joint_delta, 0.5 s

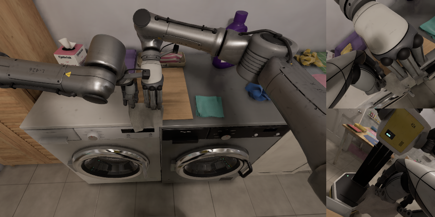R joints 85 23 -67 77 134 -108 -100, 515 24 144, -22 -1 -98, -98 -1 22, 0, tips 18 46 133, 25 62 135, 6 63 135, -11 57 131. L joints 75 57 -73 139 62 -89 98, 514 111 143, -22 0 -98, -98 0 22, 0, tips 18 -47 132, 25 -62 135, 6 -62 134, -11 -58 131. Torso joints 712. Base. Head 0 49. Camera 135 1 558, 66 0 -76, 0 -100 0

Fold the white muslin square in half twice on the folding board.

R499502500503500501501500t501514494i498489496m500495498r500500500 L501498500499500499500500t501487495i498510496m500504499r500501500 B500500500
